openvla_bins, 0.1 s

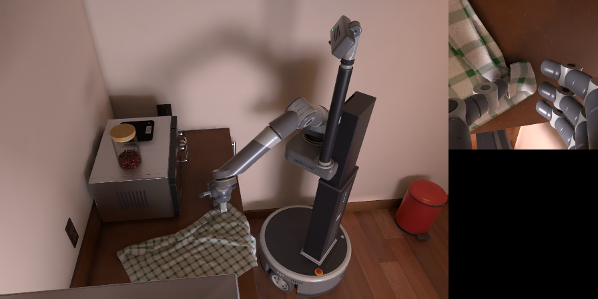R -27 236 1598, -10 46 88, -27 -87 42, 39, tips 0 -32 176, 30 30 178, 0 30 178, -30 30 178. Camera 2166, -1 -77 -64

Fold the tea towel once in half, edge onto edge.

128 128 128 128 128 128 66 128 128 128 128 128 128 128 128 128 128 128 128
